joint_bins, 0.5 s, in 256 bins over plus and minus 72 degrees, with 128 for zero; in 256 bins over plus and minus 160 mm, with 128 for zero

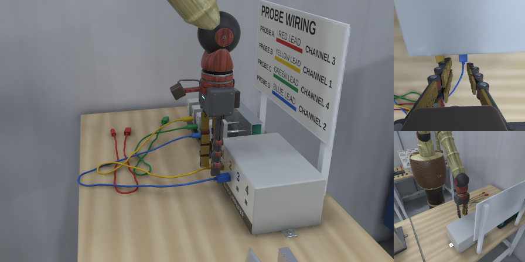R joints 16 55 27 57 0 42 -3, 714 -198 91, -2 0 -100, -22 -98 0, 31. Torso joints 411. Camera 324 -892 515, 41 82 -40, 89 -45 0

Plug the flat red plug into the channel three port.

112 115 136 143 129 117 110 77 128
